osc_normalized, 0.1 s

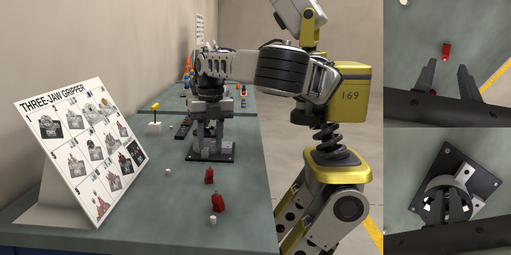R 362 -45 945, 0 0 -100, -71 -71 0, 8. L 315 238 970, 0 0 -100, -95 -30 0, 36. Base. Camera 242 1135 1257, 13 -96 -26, -99 -13 0

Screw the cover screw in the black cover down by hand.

[0.000, 0.000, 0.000, 0.000, 0.005, -0.189, 0.99, 0.000, 0.000, 0.000, 0.000, 0.000, 0.000, 0.35, 0.000, 0.000, 0.000]
